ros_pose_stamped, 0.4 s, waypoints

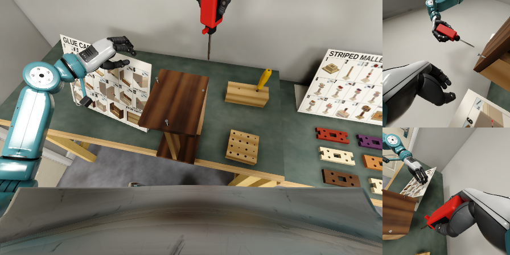R 523 -47 1275, 0 0 -100, 67 75 0, 35, tips 15 19 124, 22 69 125, 4 69 126. L 534 196 1120, 63 -42 -65, -32 62 -72, 21, tips 15 -29 124, 21 -64 126, 4 -65 125. Base. Head 0 62. Camera 95 0 1478, 47 0 -88, 0 -100 0
right_pose: {position: {x: 0.5231, y: -0.0469, z: 1.2749}, orientation: {x: -0.356, y: -0.935, z: 0.001, w: 0.001}}
right_gripper: {position: 0.0355}
right_thumb: {thumb_x: 0.0151, thumb_y: 0.0187, thumb_z: 0.1242}
right_index: {index_x: 0.0221, index_y: 0.0690, index_z: 0.1254}
right_middle: {middle_x: 0.0042, middle_y: 0.0693, middle_z: 0.1255}
left_pose: {position: {x: 0.5338, y: 0.1965, z: 1.1202}, orientation: {x: -0.286, y: 0.862, z: -0.330, w: 0.257}}
left_gripper: {position: 0.0207}
left_thumb: {thumb_x: 0.0152, thumb_y: -0.0290, thumb_z: 0.1243}
left_index: {index_x: 0.0210, index_y: -0.0645, index_z: 0.1255}
left_middle: {middle_x: 0.0044, middle_y: -0.0650, middle_z: 0.1252}
base: {forward: 0.0000, left: 0.0000, turn_left: 0.000}
head: {pan: 0.000, tilt: 1.084}

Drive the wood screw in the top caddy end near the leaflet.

right_pose: {position: {x: 0.4802, y: 0.0523, z: 1.2912}, orientation: {x: -0.270, y: -0.963, z: -0.001, w: 0.001}}
right_gripper: {position: 0.0206}
right_thumb: {thumb_x: 0.0183, thumb_y: 0.0544, thumb_z: 0.1129}
right_index: {index_x: 0.0199, index_y: 0.0437, index_z: 0.1164}
right_middle: {middle_x: 0.0049, middle_y: 0.0547, middle_z: 0.1203}
left_pose: {position: {x: 0.5333, y: 0.1963, z: 1.1204}, orientation: {x: -0.286, y: 0.862, z: -0.330, w: 0.257}}
left_gripper: {position: 0.0212}
left_thumb: {thumb_x: 0.0148, thumb_y: -0.0283, thumb_z: 0.1247}
left_index: {index_x: 0.0210, index_y: -0.0644, index_z: 0.1256}
left_middle: {middle_x: 0.0045, middle_y: -0.0648, middle_z: 0.1252}
base: {forward: 0.0000, left: 0.0001, turn_left: 0.000}
